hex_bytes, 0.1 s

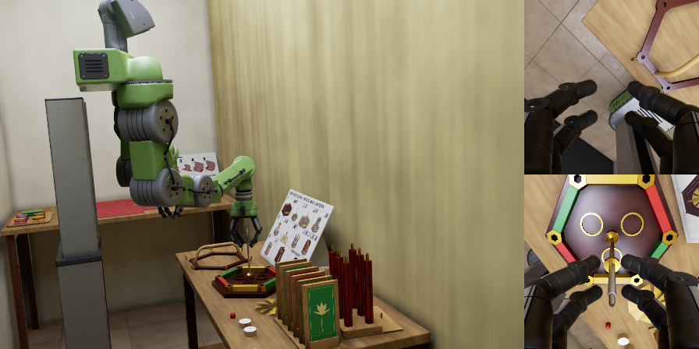R -80 480 1746, 0 100 0, 99 0 -10, 20, tips 18 -18 146, 18 17 146, -18 18 147, -18 -18 147. L -396 442 2102, 0 100 -1, 89 0 -45, 30, tips 18 23 147, 18 -23 147, -18 -23 147, -18 23 147. Base. Camera 642, -1 14 99, 100 6 0

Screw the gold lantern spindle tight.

7FD8067FD800800800E8A8008148008007E98008007ED800800813800800800800800800800C2F800800800800800800800800800800800800800800800
